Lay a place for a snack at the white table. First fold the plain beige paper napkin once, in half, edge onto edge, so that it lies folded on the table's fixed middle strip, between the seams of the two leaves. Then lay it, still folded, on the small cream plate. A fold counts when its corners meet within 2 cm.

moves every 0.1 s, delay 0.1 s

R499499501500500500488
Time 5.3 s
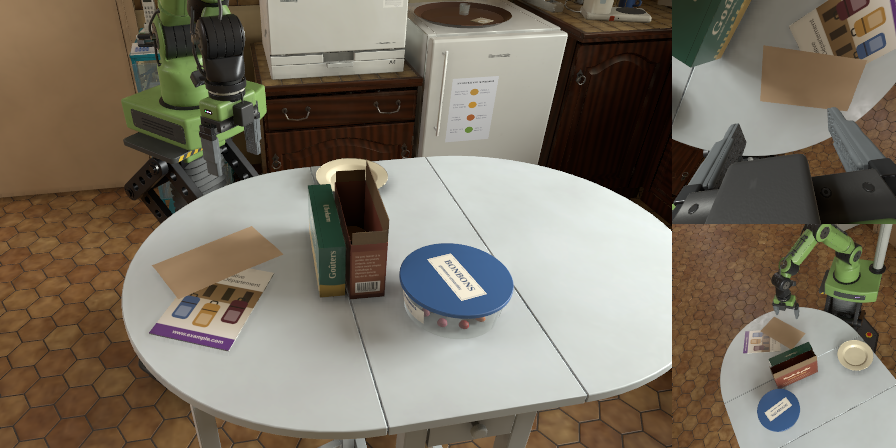C535 R453624478500600500443500418094e432528528

R494509496498504502500
R487525489496510505486
R483537485494513506500
R482543484494513506500
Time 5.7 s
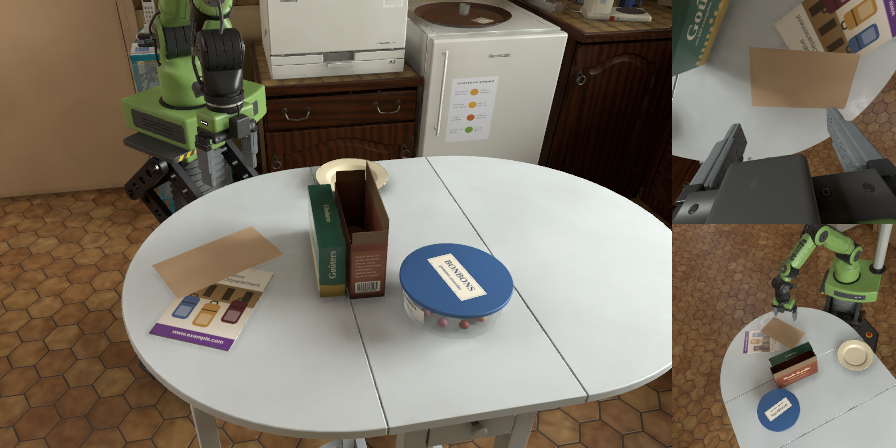C535 R449633474494600496434493425080e435533524

R483544487494512505500
R485544488495511504500
R488543491496509502500
R491540493497506501500
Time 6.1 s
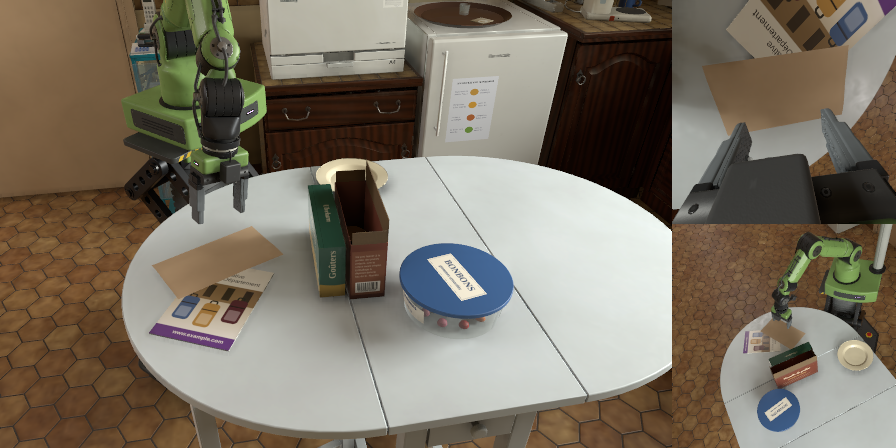C535 R443650469487599491424484437080e439542517

R495528496498504500500
R498512499
R499501500
hold
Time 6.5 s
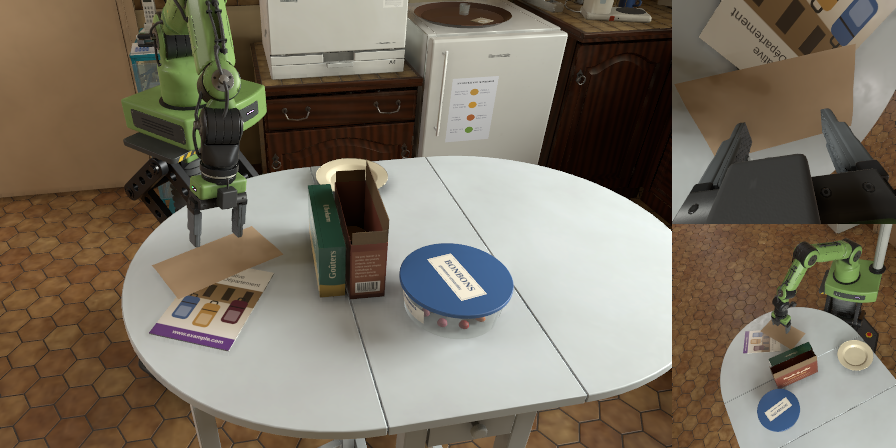C535 R442660467486599490421483441080e440550511

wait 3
R500498501
hold
hold
R499500501
R498509501
R498519501
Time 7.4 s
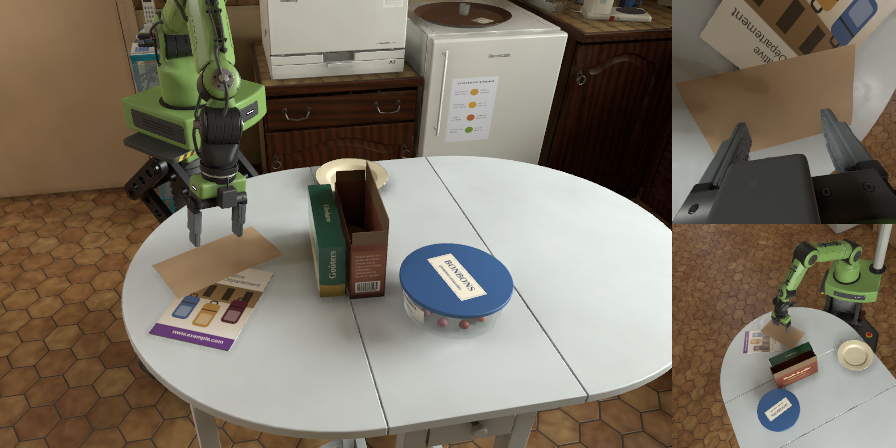C535 R441660467486599490421483441080e440551511

R498522501
R499518501
R499513501
R499510501
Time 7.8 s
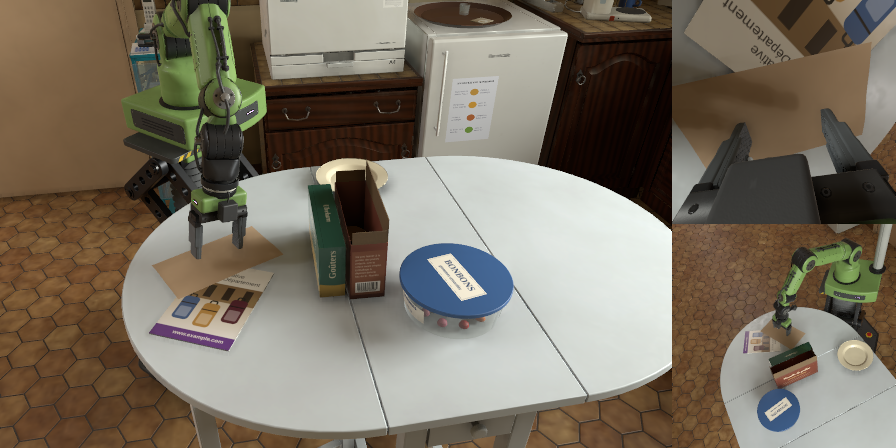C535 R441668468486599490421483441080e441556509

hold
hold
hold
R495500507
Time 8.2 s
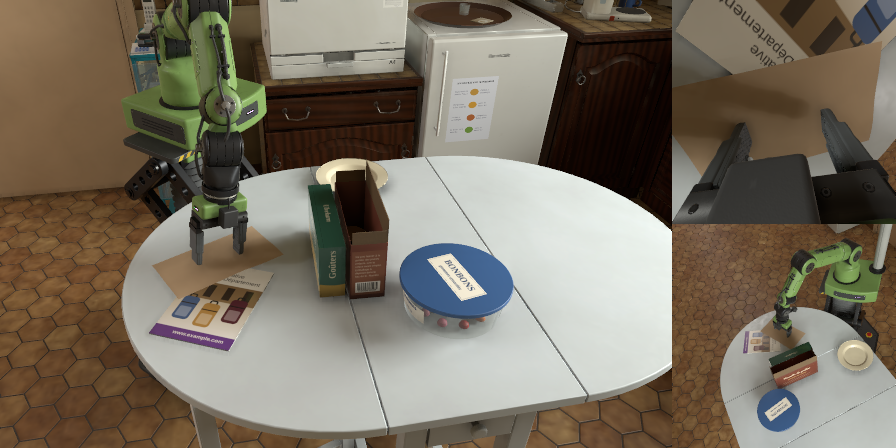C535 R441671468487599490421483441080e441558508

R490502513501500498500
R486503518503500496500
R484503519504500495500
R487504516506500493500
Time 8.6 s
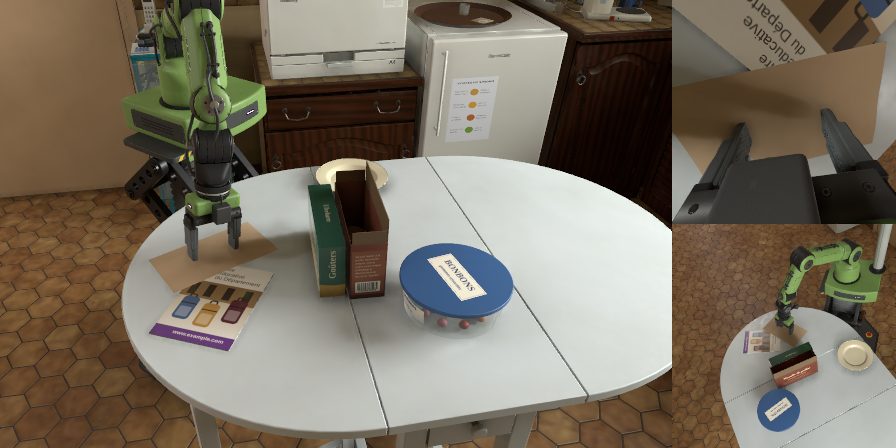C535 R437672473491599493421488440080e438556507

R490505512507500491500
R494503507
R497501503501500498500
hold
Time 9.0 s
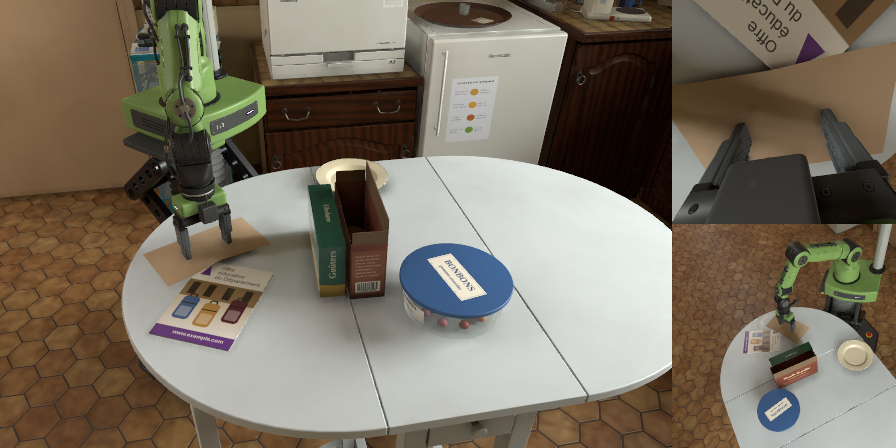C535 R434673477500600499420499440080e430555505

hold
R500501502501500500490
R500501502501500500490
R500501502501500500490
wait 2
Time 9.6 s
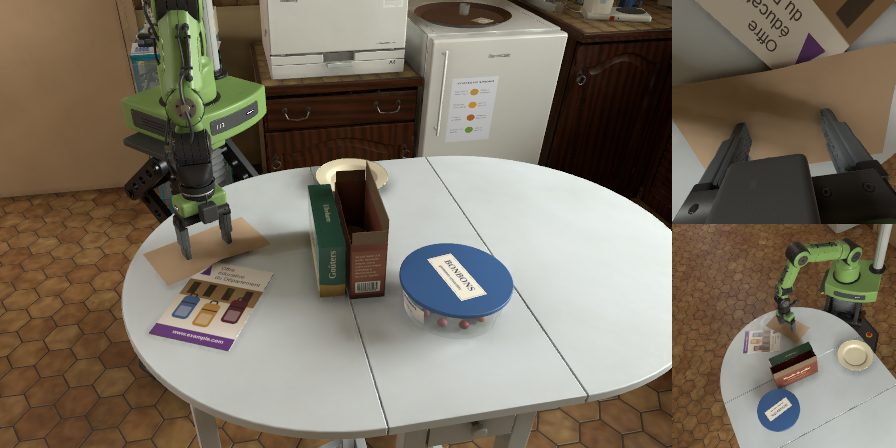C535 R433673477499600499420499440077e430556505

R501502502501499499490
R501501501501499499490
R499500500500500500490
R499501500500500500490
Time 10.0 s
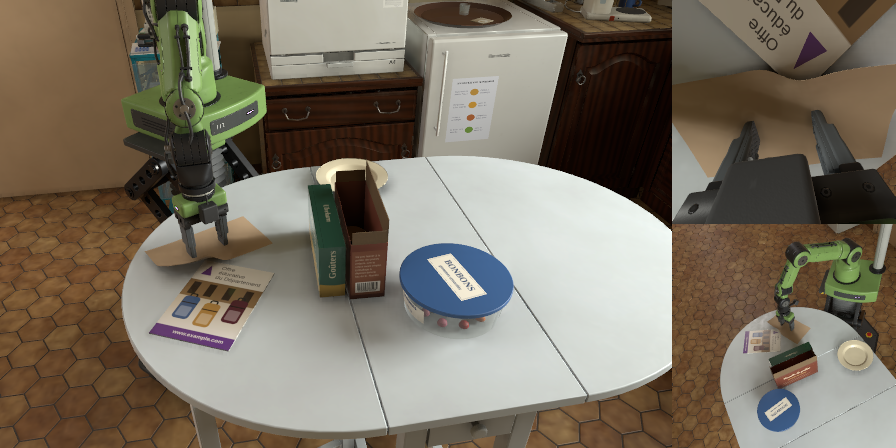C535 R434673477500600500420500440054e430556505

R499501501500500500490
R499501501500500500490
R500500501500500500490
R500500501500500500490
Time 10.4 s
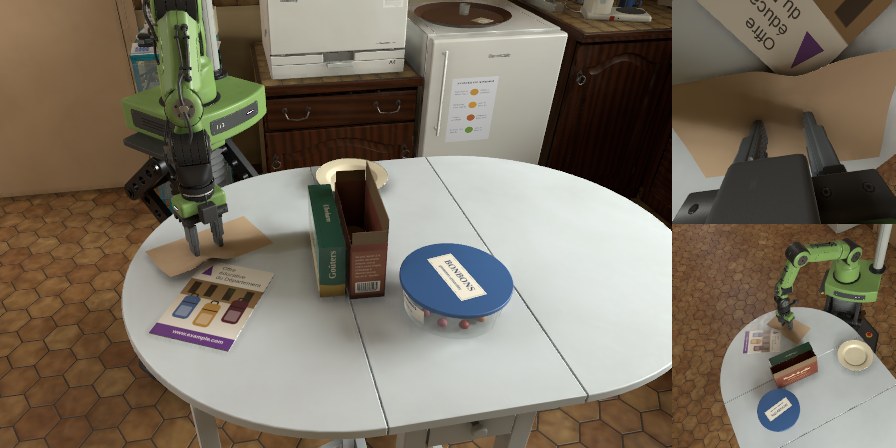C535 R433673477500600500420500440034e430556505

R500500501500500500490
R500499501500500500490
R500499501500500500490
R500498501500500500490
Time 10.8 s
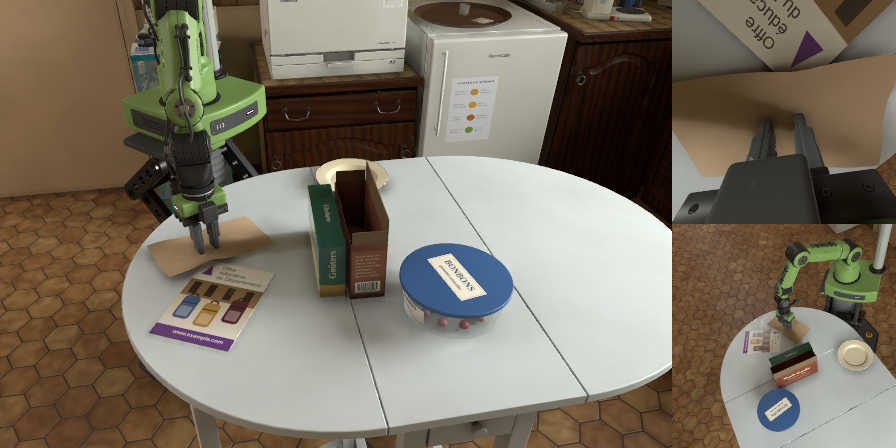C535 R433673477500600500420500440017e430556505

R500499500500500500493
R500499500500500500493
R499499501500500500495
hold
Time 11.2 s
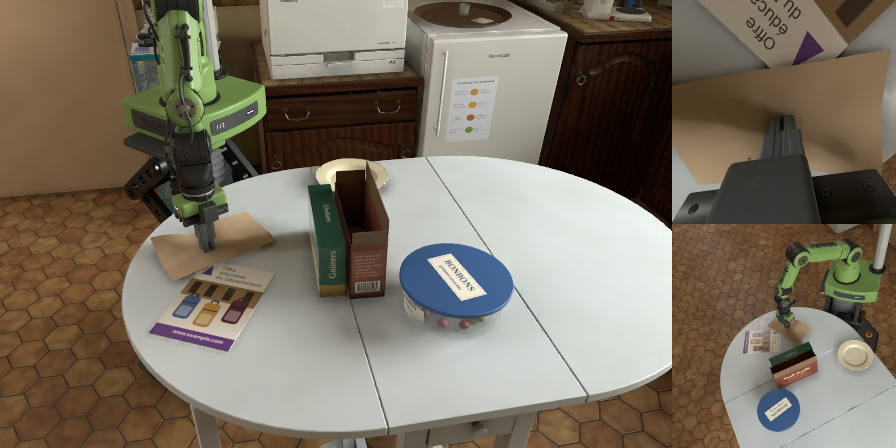C535 R434673477500600500420500440000e430555505

hold
hold
R496499505
R492500510
R490500514
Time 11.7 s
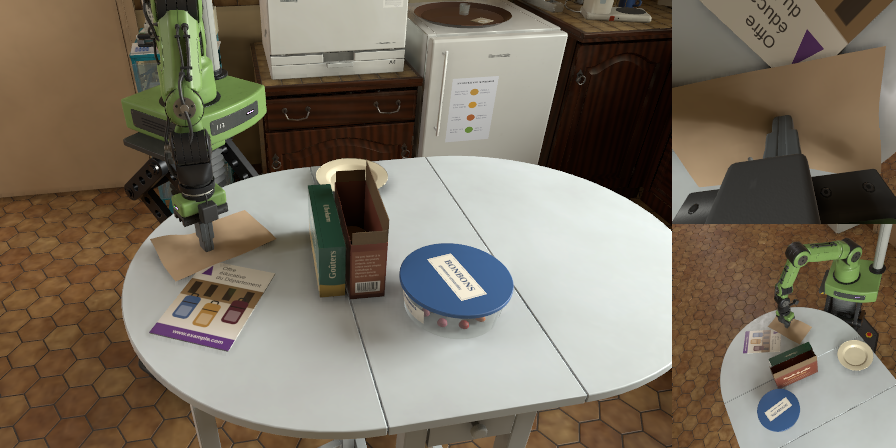C535 R433673478500600500420500440000e430555505

R490499514500500500530
R492498511
R495497506500500500540
R498494503500500500540
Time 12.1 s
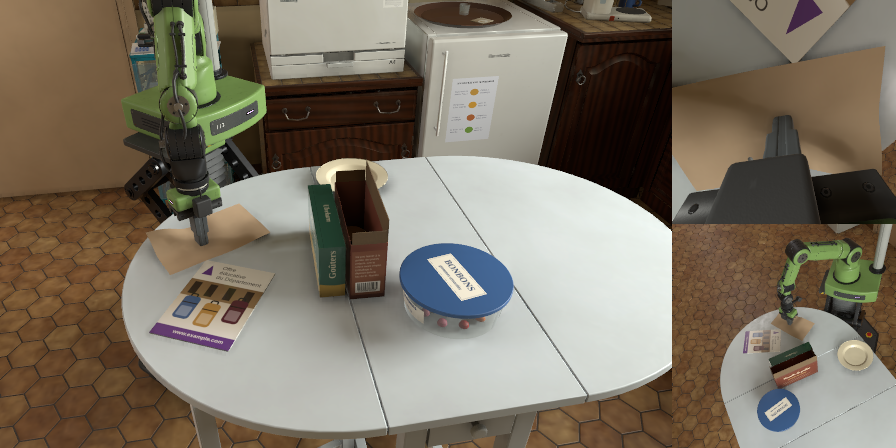C535 R429673483500600500420500440000e428553505

R501493503500500500540
R503493504500500500540
R505494505500500500540
R505496504500500500540
